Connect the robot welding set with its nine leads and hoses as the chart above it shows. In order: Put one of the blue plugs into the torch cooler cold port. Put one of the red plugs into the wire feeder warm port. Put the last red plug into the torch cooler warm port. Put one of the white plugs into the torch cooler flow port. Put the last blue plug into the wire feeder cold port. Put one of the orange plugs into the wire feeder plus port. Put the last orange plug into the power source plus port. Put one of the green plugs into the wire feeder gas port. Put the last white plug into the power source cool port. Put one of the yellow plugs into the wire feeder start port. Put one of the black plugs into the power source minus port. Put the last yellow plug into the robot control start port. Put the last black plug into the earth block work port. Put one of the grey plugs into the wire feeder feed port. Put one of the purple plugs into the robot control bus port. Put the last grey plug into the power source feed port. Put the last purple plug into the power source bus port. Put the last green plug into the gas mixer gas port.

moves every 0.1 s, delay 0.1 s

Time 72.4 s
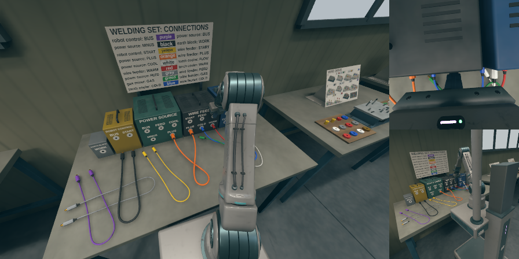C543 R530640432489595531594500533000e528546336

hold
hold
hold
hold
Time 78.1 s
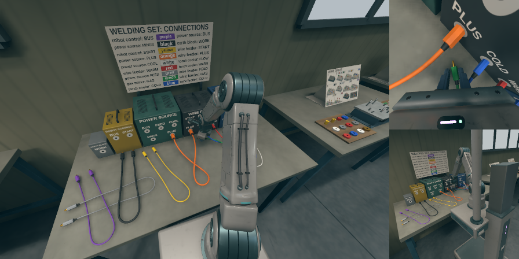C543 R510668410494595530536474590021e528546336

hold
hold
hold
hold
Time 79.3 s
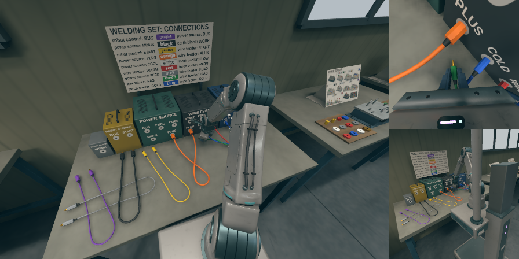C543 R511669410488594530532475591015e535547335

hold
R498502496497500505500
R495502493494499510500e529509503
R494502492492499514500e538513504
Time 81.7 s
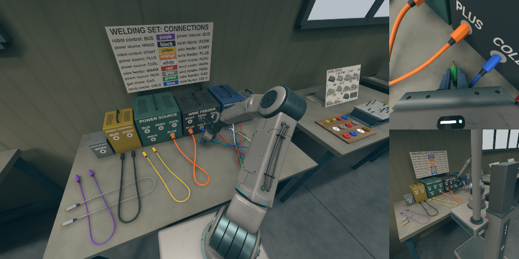C543 R508670406457589516535500594015e561558337

hold
hold
R501494499501504501500
R501486499501507503500
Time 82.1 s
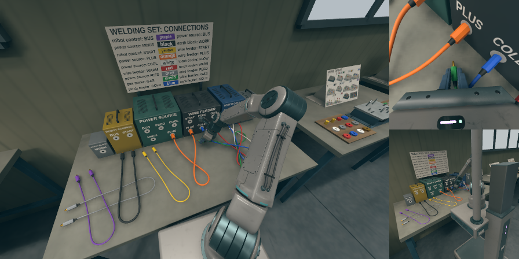C543 R508670406457589516535500594015e561559337

R501480499502509504500
R501480499502509504500
R502481500502510504500
R503481500502510504500
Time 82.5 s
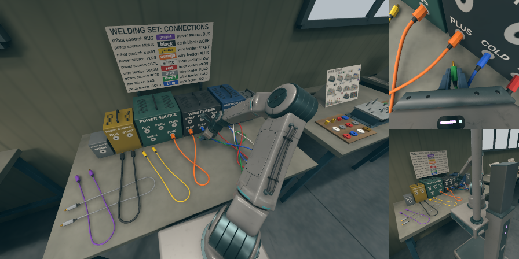C543 R508663405455586524546500589015e563554332

R505482501502510503500
R506483502501510503500
R508484503501511502500
R510485503502512502500
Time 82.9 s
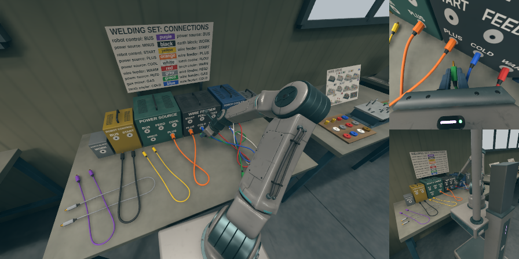C543 R510656406454583533559500581015e564550326

R510486503502511502500
R512487504502511502500
R512487504501511502500
R512487503501511501500
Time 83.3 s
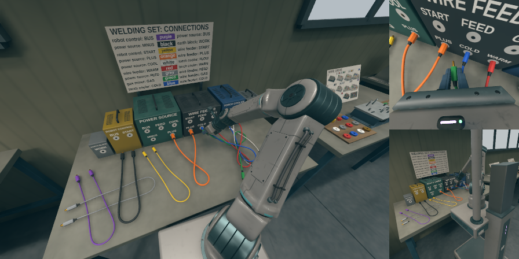C543 R514651408457580542571500571015e564547321

R510488503501510501500
R508491502501508500500
R506495501
hold
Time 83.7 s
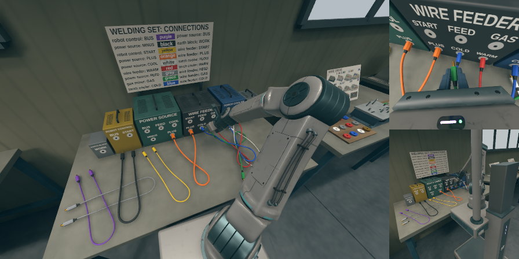C543 R517647409462578549579500561015e563544318

R502499500500500500500
hold
hold
hold
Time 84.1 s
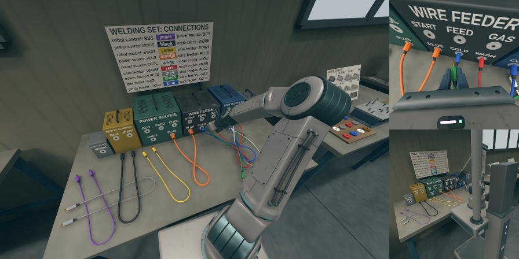C543 R517647410461578549579500561015e563543317

hold
hold
R508497503500504499500
R514495506499509499500
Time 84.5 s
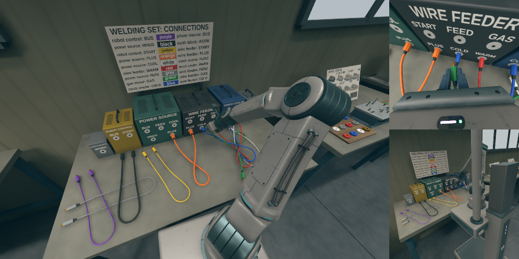C543 R518647410462578549579500561015e563544317

R518493509499511499500
R520493510500512499500
R521493510500512499500
R521493510499512499500
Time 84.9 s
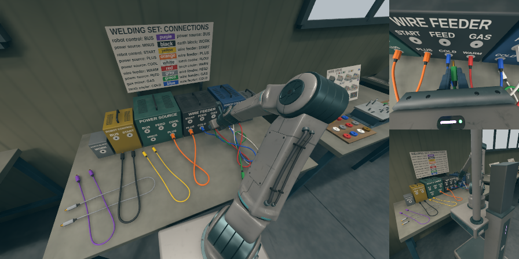C543 R524645413470578555588500547015e560541317

R520493512499511499500
R518493513500510499500
R515494514500506499500
R510495515500503499500
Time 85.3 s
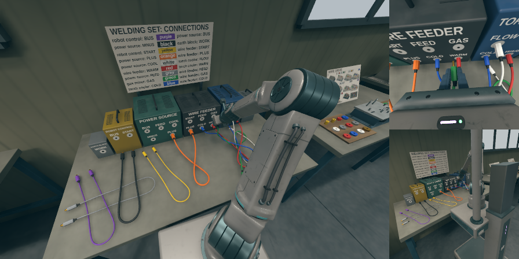C543 R531642418479578558594501534015e554539317

R506497510
R503498504
hold
hold
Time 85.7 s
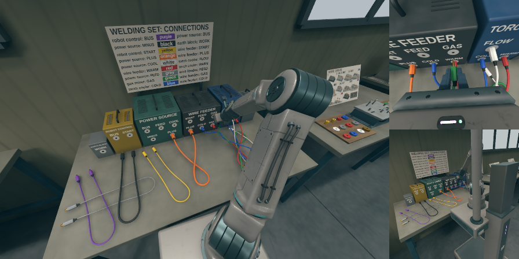C543 R533642422480578559595500532015e553540319

R500498507499499499500
R498498512
R497498515499499499500
R497499513
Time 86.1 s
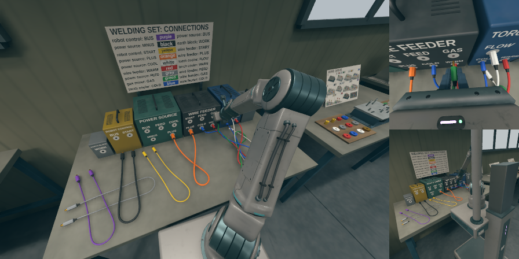C543 R532642425479579558594501533015e552541321

R497498512
R497499512
R497499512
R496499513
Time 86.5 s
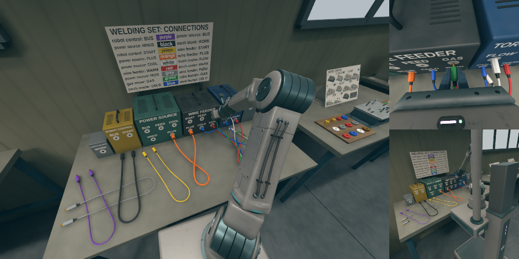C543 R531642429479579557594501533015e549542325

R496498514
R495498516
R496498516
hold
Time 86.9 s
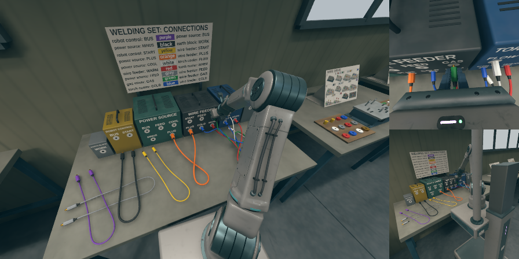C542 R530642431480581555594501533015e546543328

R496498514
hold
hold
R496497514
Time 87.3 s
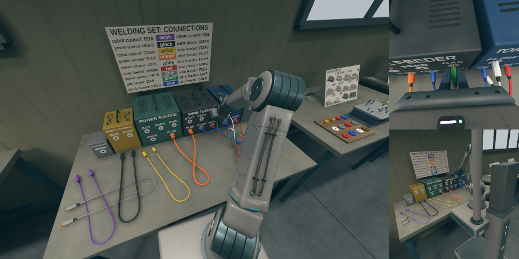C542 R530642431480581555594501533015e546543328

R497496515
hold
R496496515
hold
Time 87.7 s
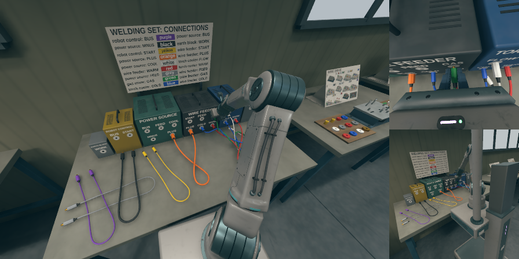C543 R530642432480581555594501533015e546543328

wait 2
R497497511
R498497508
R499497505
R500497503
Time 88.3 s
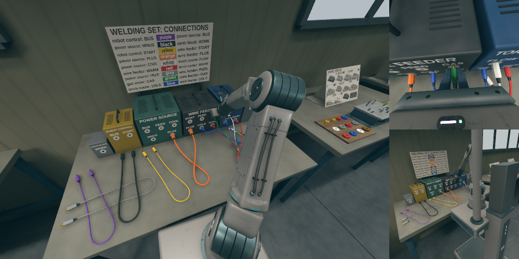C543 R530642431480581555594501533015e546543328

hold
R500497503
hold
R501497503
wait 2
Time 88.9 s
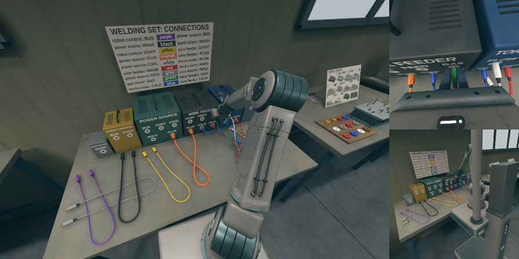C543 R530642431480580556594501533015e547543327

R500498501
R500500500
hold
hold
R500500499501499500510
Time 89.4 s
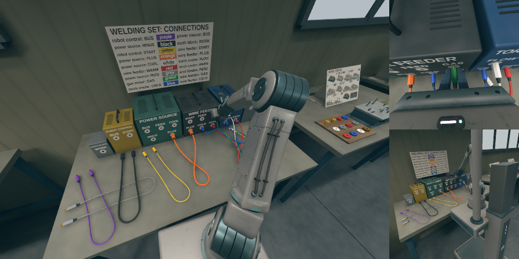C543 R530642431480580557594500533015e548543326

hold
hold
hold
hold
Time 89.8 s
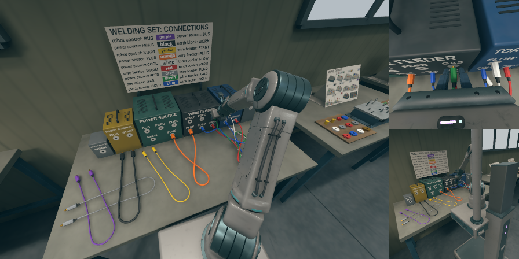C543 R530642431479579557594500534025e548543326

R501501495
R503502490499500500500
R505502486
R506502485499500500500
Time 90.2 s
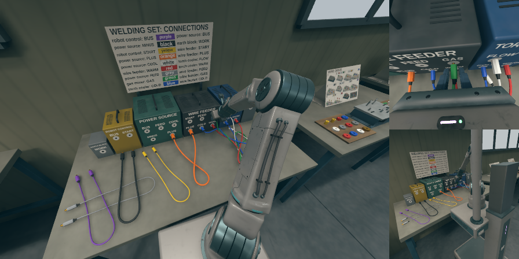C543 R531642428479580557594500534025e549542325

R505502486499500499500
R504502488
R502501493
hold
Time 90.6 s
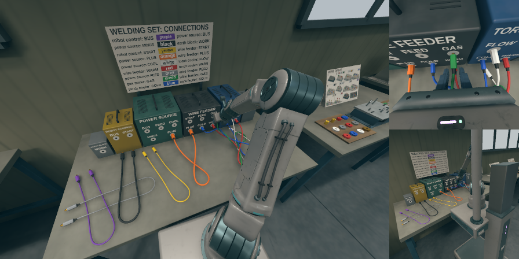C543 R533643423480580556594500534025e551541322

R500500500
hold
R500500500500500500475
hold
R500500499
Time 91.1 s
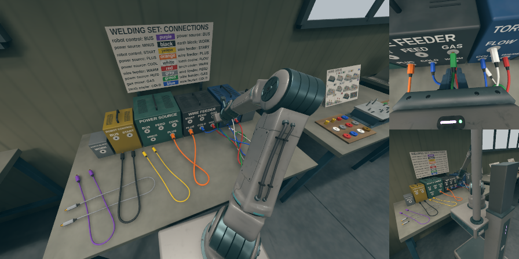C543 R533643422480580556594500534009e551540321

hold
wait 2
R500499500
R501497501
R502494502500500500500
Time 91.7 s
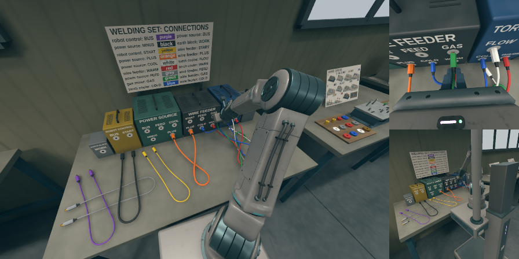C543 R533643422480581556594500534009e551540321

R502494503
hold
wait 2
R500495506
R499495509
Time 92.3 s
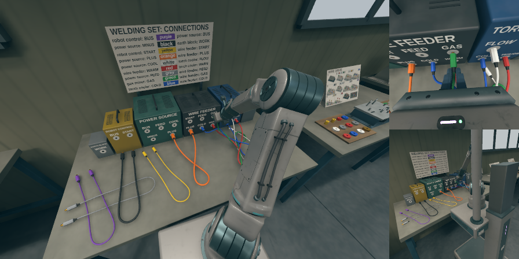C543 R533643422480581554594500534009e550540321

R497495513
R497495515
R497496513
hold
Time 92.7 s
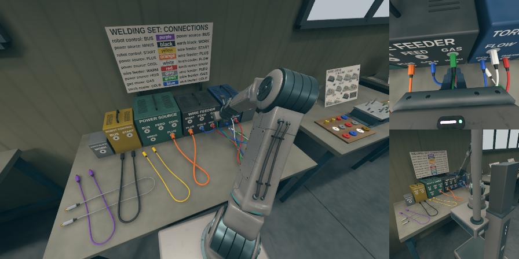C543 R532643424480582553594501534009e549541323

hold
R500497506
R502499501
R502499500
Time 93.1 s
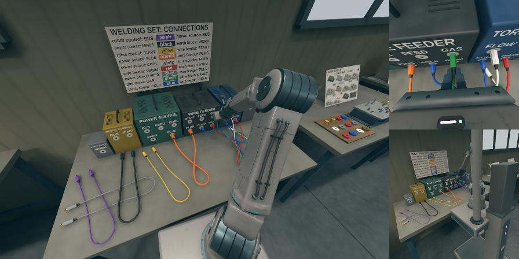C543 R532643424480582554594501534009e549541323

hold
hold
R500500500500500500500
hold
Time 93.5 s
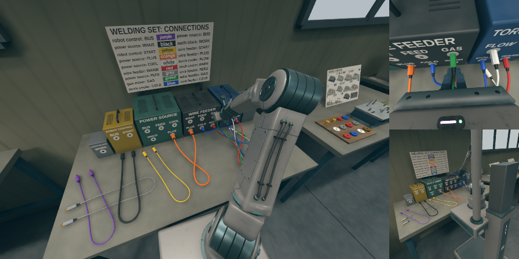C543 R533643424480581555594500533009e550541322

hold
hold
R500500500500500500500
hold
hold
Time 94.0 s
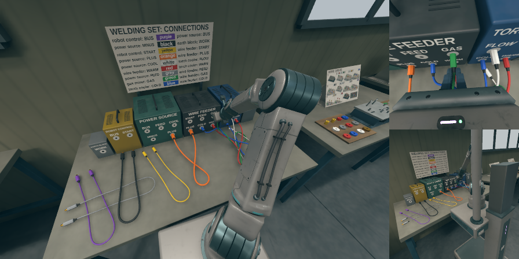C543 R533643424480581555594500533009e550541322

hold
R501500500500500500513
hold
hold
hold
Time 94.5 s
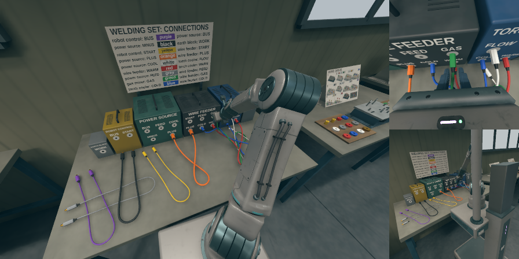C543 R533643424480581555594500533022e550541322

hold
R502493496501500500500
R505482492501499500505
R517477495501496500500
R531481505500491500500
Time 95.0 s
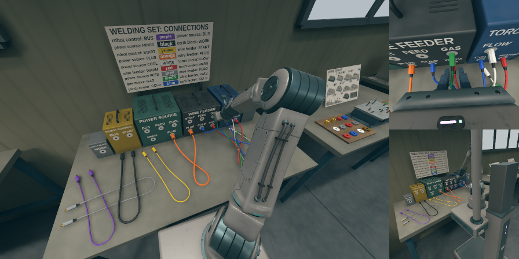C543 R534640422480581556594500534027e550539319

R543488515499488500500
R546492519499486500500
R545496519500486500500
R545502520500486500500
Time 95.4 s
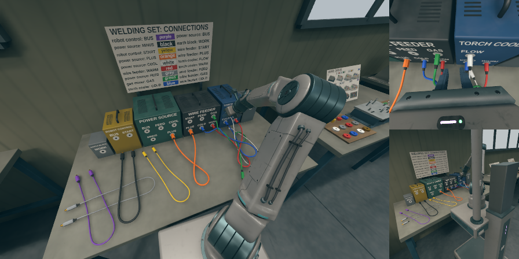C543 R551633427471581551587500550027e566547320

R538516517500489500500
R527532512500492500500
R515542507500495500500
R507544503
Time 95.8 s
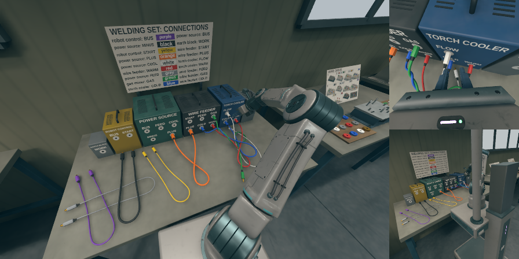C543 R564640433464581546579501562027e574557326

R501537501
R499527499
R500516500
hold
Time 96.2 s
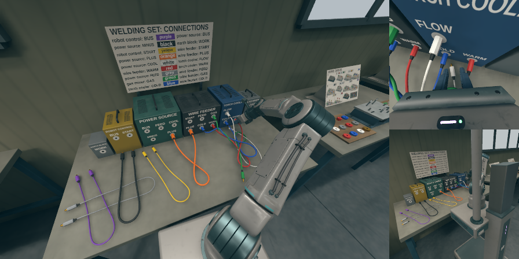C543 R566655434463581545577501563027e579566330

hold
hold
R499501499500500500505
R498509500
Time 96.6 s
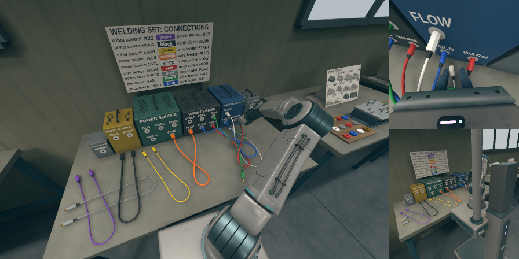C543 R566657434463581545578500563027e580567331

R497517500
R495518501500499500500
R493512500
R494507500
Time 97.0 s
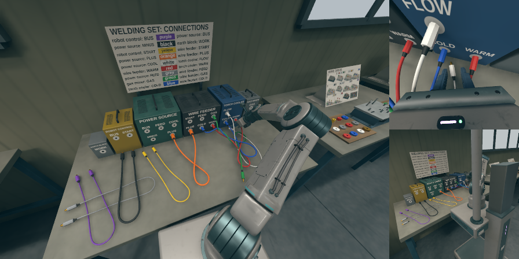C543 R565662434463581545577500564032e580569332

R497507500
R500509500
R500512500
R500512500
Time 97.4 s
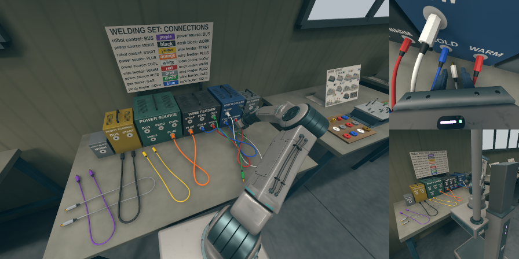C543 R563666434463581545577500564032e581571333

R500510500
R500506500
hold
hold
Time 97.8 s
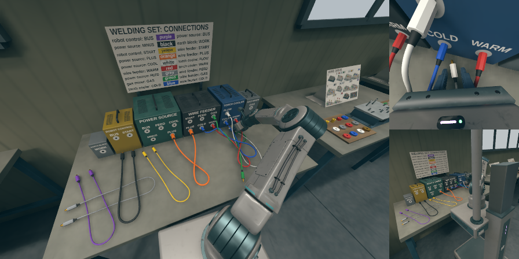C543 R563670434463581545577500564032e582573334

R500500500500500500468
hold
hold
hold
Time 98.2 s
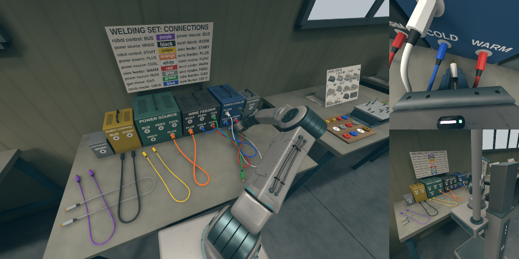C543 R564670434463581545577500564015e582573334

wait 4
R499500501
hold
hold
hold
R502487501501500501500
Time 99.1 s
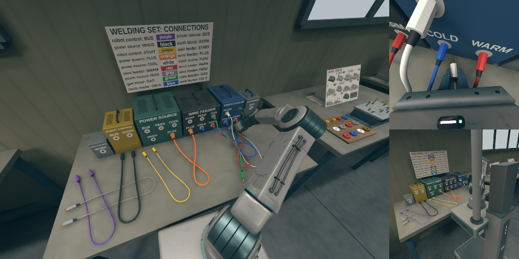C543 R563670434463581545577500564015e581573334

R503473502502500502500
R503461501504500503500
R501457498505500504500
R501453497506500505500
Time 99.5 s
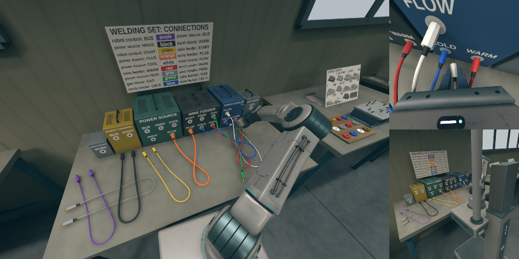C543 R564661435461579547577500564015e582570331

R501452497506500505500
R500453497505500505500
R498454497505500504500
R491457494505500504500
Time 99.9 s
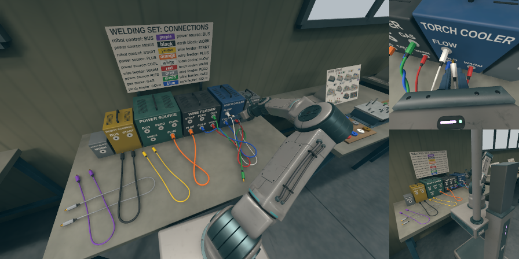C543 R564639434455571554577500563015e584561320

R482463490504499503500
R471477487
R463491484499499500500
R458501483498499499500
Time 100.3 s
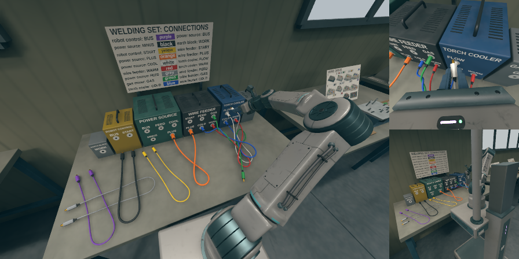C543 R558626430453567557577500564015e581555315

R458504482497499498500
R458506482497499498500
R458506483497499498500
R458506482498500498500
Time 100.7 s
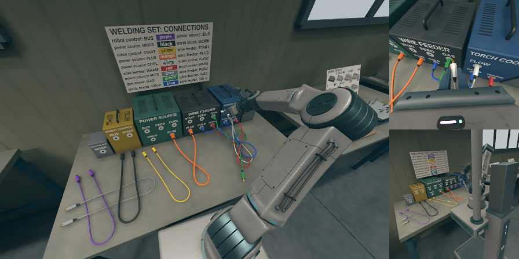C543 R540628423454570554576500565015e574547312

R458505482498500498500
R458505482498499498500
R458505483497499498500
R458505482497499498500
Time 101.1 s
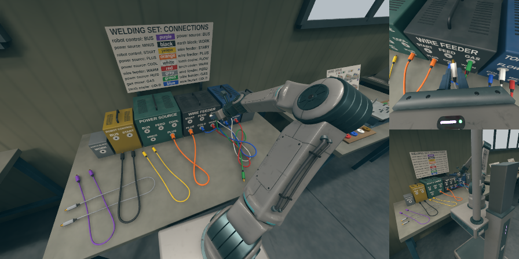C543 R523630416455573552576500565015e566541311

R457505482497499498500
R458505482
R460505483498500499500
R468504486498500499500
